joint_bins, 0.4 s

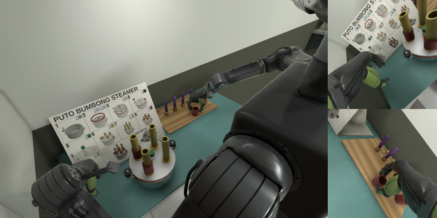R joints 72 64 -97 110 49 -40 42, 472 -248 870, -1 0 -100, 93 38 -1, 39, tips 15 20 125, 24 74 126, 6 74 125, -10 40 66, -21 39 59. L joints 8 25 33 126 49 -111 -22, 369 368 972, 0 0 -100, -93 36 0, 41, tips 15 -19 124, 23 -75 125, 6 -75 125, -10 -40 66, -22 -39 60. Torso joints 462. Base. Camera 11 356 1470, 61 -49 -62, -66 -75 -6

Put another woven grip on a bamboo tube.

128 128 128 128 128 128 128 43 129 133 126 127 127 127 128 127 127 128 128 126 128 128 126 128 128 128 128 128 128 128 108 128 128 128 128 128 128 128 128 128 128 128 128 128 128 128 128 128 128 128
